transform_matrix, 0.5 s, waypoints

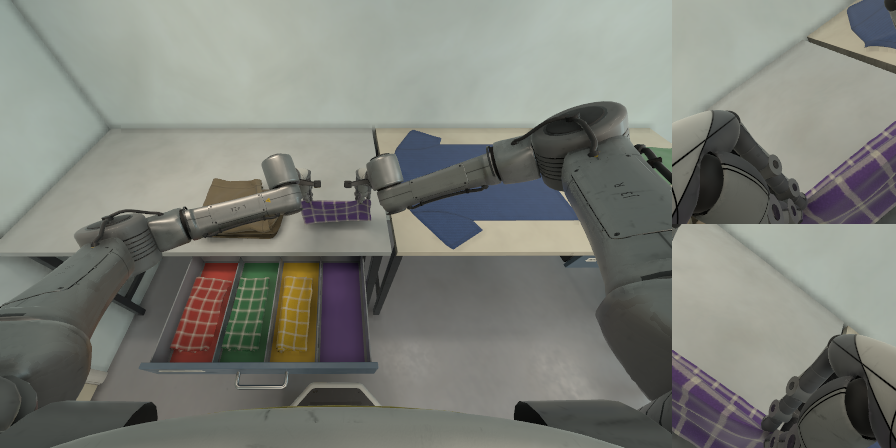R 719 -82 950, 1 5 -100, 100 9 2, 0, tips 17 40 135, 26 53 135, 6 58 136, -11 51 132. L 717 95 950, 1 -7 -100, -100 8 -2, 0, tips 18 -45 134, 26 -51 135, 6 -55 136, -11 -52 131. Base. Head 0 52. Camera 133 0 1553, 62 0 -79, 0 -100 0
right matrix: -0.093 0.996 0.012 0.719 0.995 0.093 0.046 -0.082 0.045 0.016 -0.999 0.950; gripper: 0.000; thumb: 0.017 0.040 0.135; index: 0.026 0.053 0.135; middle: 0.006 0.058 0.136; ring: -0.011 0.051 0.132
left matrix: -0.085 -0.996 0.010 0.717 -0.994 0.084 -0.072 0.095 0.071 -0.016 -0.997 0.950; gripper: 0.000; thumb: 0.018 -0.045 0.134; index: 0.026 -0.051 0.135; middle: 0.006 -0.055 0.136; ring: -0.011 -0.052 0.131
base: 0.000 0.000 0.000
head: -0.002 0.900

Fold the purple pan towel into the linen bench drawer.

right matrix: -0.093 0.996 0.012 0.719 0.995 0.093 0.046 -0.083 0.044 0.016 -0.999 0.949; thumb: 0.019 0.060 0.128; index: 0.022 0.041 0.130; middle: 0.006 0.050 0.133; ring: -0.011 0.052 0.131
left matrix: -0.085 -0.996 0.018 0.717 -0.994 0.084 -0.071 0.095 0.070 -0.024 -0.997 0.950; thumb: 0.020 -0.063 0.127; index: 0.022 -0.042 0.131; middle: 0.006 -0.049 0.133
